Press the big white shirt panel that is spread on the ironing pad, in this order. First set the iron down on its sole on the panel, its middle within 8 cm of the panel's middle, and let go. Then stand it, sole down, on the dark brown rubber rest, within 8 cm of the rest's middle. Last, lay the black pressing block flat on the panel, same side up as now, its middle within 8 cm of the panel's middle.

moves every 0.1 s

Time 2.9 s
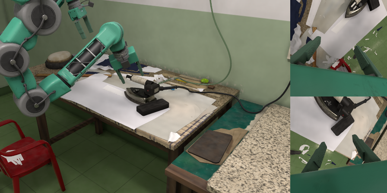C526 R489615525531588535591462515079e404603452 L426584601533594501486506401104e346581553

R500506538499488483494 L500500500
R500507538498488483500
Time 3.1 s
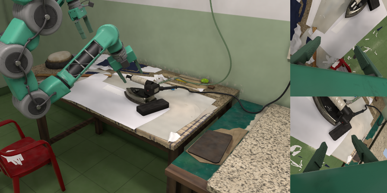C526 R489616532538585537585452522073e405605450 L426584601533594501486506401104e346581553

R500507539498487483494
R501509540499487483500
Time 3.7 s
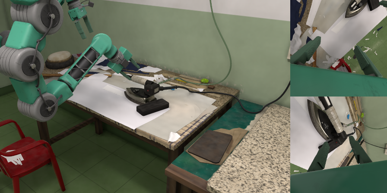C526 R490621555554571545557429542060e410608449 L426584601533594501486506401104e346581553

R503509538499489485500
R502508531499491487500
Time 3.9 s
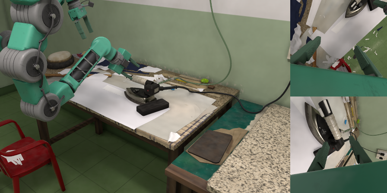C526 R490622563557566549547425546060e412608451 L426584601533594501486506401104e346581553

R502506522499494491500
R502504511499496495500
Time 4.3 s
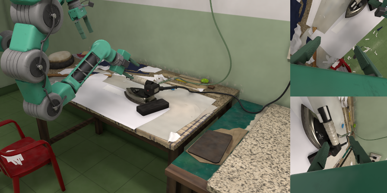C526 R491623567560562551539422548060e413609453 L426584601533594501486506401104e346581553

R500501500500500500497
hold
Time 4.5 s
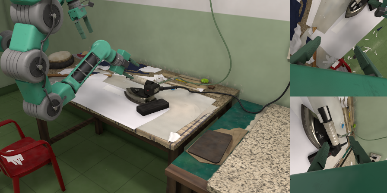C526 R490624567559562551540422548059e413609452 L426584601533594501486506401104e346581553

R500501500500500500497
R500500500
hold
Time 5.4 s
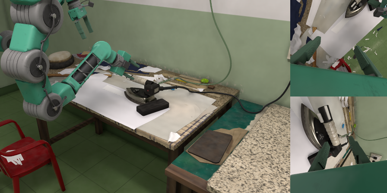C526 R491626567559562551540422548057e413609453 L426584601533594501486506401104e346581553

R508526508500501500497
R511527510500501500500
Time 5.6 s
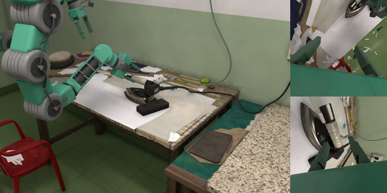C526 R492630569560562551540422548057e413610454 L426584601533594501486506401104e346581553

R512523511500501499496
R513518512
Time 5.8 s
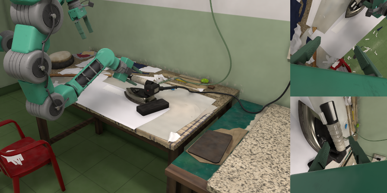C526 R495635571560562550540422548057e414611456 L426584601533594501486506401104e346581553

R513515511
R512513509
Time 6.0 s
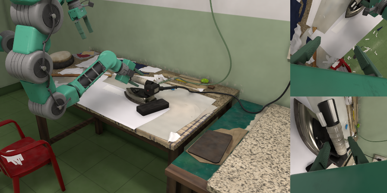C526 R497638573561562550540422548053e416611458 L426584601533594501486506401104e346581553

R510509508
R506506505
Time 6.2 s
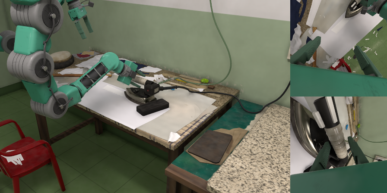C526 R499640575561562550540422548053e417611460 L426584601533594501486506401104e346581553

hold
hold
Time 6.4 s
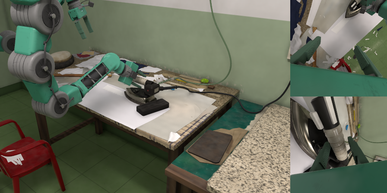C526 R500641575561562550540422548053e417611461 L426584601533594501486506401104e346581553

R500499499500500500460
R500499500500500500460
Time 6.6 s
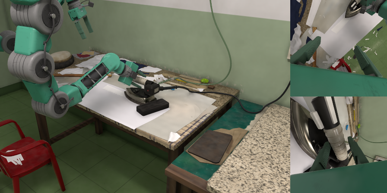C526 R500641575561562550540422548053e417611460 L426584601533594501486506401104e346581553

R500500500500500500460
hold
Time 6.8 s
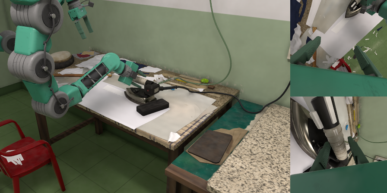C526 R500641575561562550540422548053e417611461 L426584601533594501486506401104e346581553

hold
R500500500500500500460
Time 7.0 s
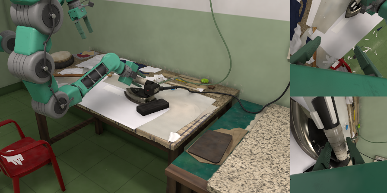C526 R500641575561562550540422548040e417611460 L426584601533594501486506401104e346581553

R500500500500500500460
hold
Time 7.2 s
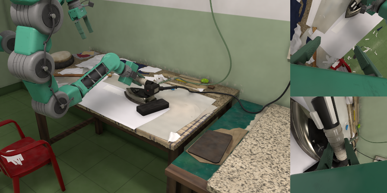C526 R500641575561562550540422548031e417611460 L426584601533594501486506401104e346581553

hold
hold
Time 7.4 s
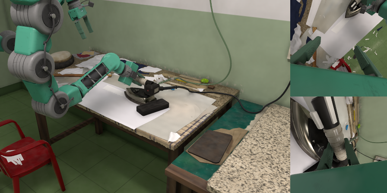C526 R500641575561562550540422548031e417611460 L426584601533594501486506401104e346581553

hold
hold
R500492500
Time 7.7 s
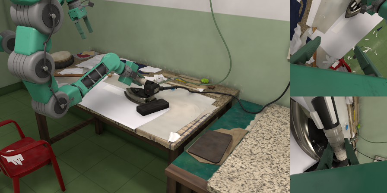C526 R500641575561562550540422548031e417611460 L426584601533594501486506401104e346581553

R498483500
R489470500
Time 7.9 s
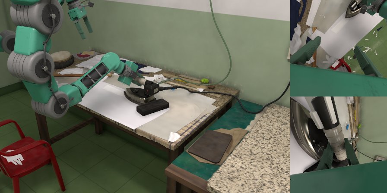C526 R499641574560563549541423549031e417611460 L426584601533594501486506401104e346581553

R478459502 L500500500
R463461505502500498500
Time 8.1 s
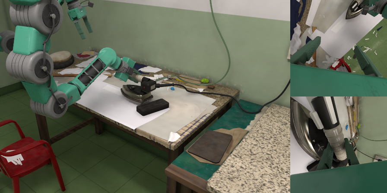C526 R494634574560564548542424549031e417611460 L426584601533594501486506401104e346581553

R448471505
R438483504
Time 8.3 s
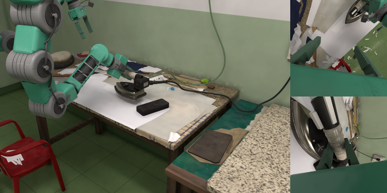C526 R483632574560564548542423549031e416610457 L426584601533594501486506401104e346581553

R437486503
R440488505
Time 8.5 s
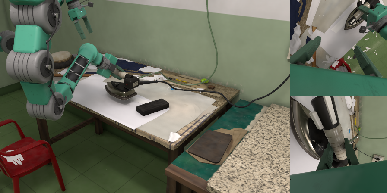C526 R471632574560564548542424549031e416610454 L426584601533594501486506401104e346581553

R442489505
R445495505
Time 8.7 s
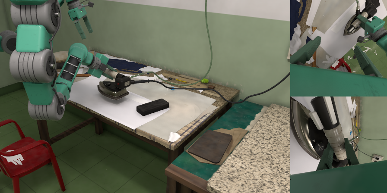C526 R460632575561563548542423549031e417610452 L426584601533594501486506401104e346581553

R453503504
R471512504
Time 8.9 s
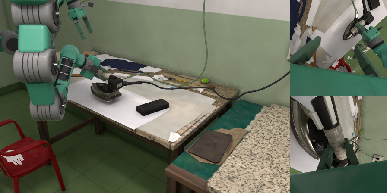C526 R452635575561563548542423548031e418610451 L426584601533594501486506401104e346581553

R488516504
R498514503
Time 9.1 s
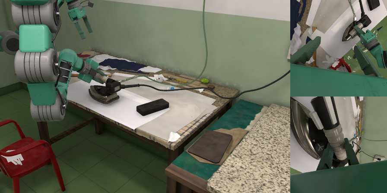C526 R450639575560563549541423548031e419610450 L426584601533594501486506401104e346581553

R500508502
R499499502
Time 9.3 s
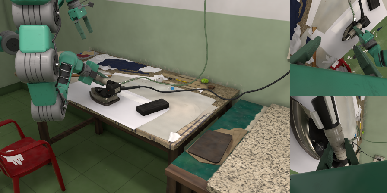C526 R450641575561563549541423549031e419610450 L426584601533594501486506401104e346581553

hold
hold
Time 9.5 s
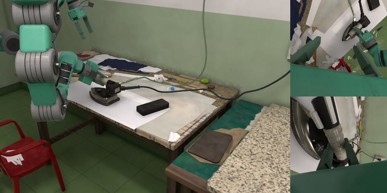C526 R450641575561563549541423549031e419610450 L426584601533594501486506401104e346581553

hold
hold
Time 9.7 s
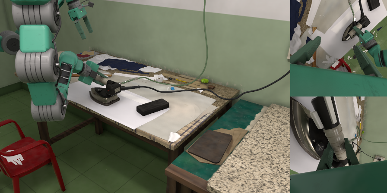C526 R450641575561563549541423549031e419610450 L426584601533594501486506401104e346581553

hold
hold
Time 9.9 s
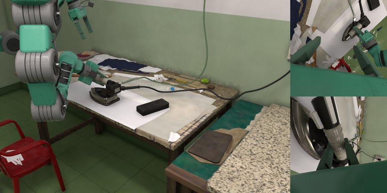C526 R450641575561563549541423549031e419610450 L426584601533594501486506401104e346581553

hold
hold
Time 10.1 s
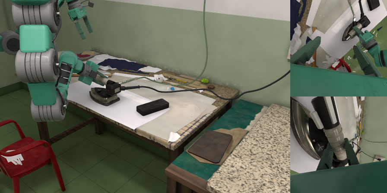C526 R450641575561563549541423549031e419610450 L426584601533594501486506401104e346581553

hold
hold
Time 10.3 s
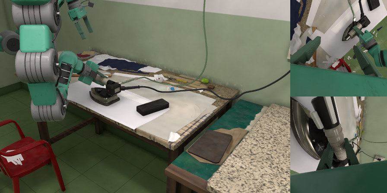C526 R450641575561563549541423549031e419610450 L426584601533594501486506401104e346581553

hold
hold
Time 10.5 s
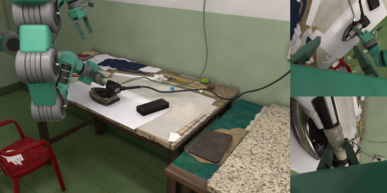C526 R450641575561563549541423549031e419610450 L426584601533594501486506401104e346581553

hold
hold
R501502502501499500521
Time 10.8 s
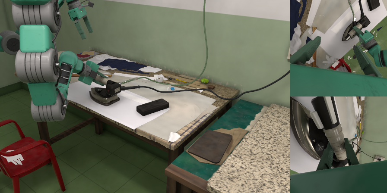C526 R450641575561563549541423549031e419610450 L426584601533594501486506401104e346581553

hold
R500502501
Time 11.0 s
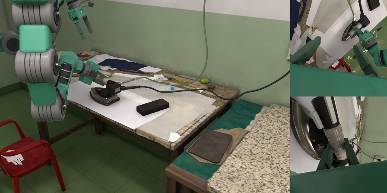C526 R450641576560563549541423549031e419610451 L426584601533594501486506401104e346581553

hold
hold
